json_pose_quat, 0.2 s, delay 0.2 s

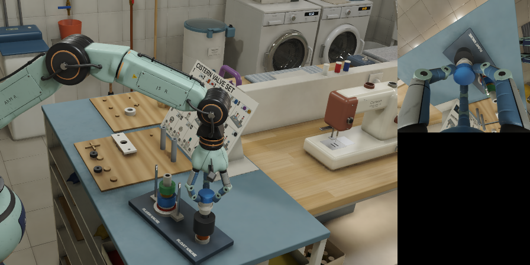R 529 -326 174, 0 0 -100, -61 79 0, 37, tips 0 -25 145, 24 13 146, -23 14 146. Base. Camera 73 -1218 902, 37 79 -48, 92 -39 6
{"arm": {"position": [0.529, -0.326, 0.174], "rotation": [0.002, -0.323, 0.947, -0.001], "gripper": 0.037, "thumb": [0.000, -0.025, 0.145], "index": [0.024, 0.013, 0.146], "middle": [-0.023, 0.014, 0.146]}, "base": [0.000, 0.000, 0.000]}

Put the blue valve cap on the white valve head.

{"arm": {"position": [0.529, -0.326, 0.170], "gripper": 0.022, "thumb": [0.000, -0.010, 0.139], "index": [0.003, 0.003, 0.137], "middle": [-0.002, 0.003, 0.135]}}
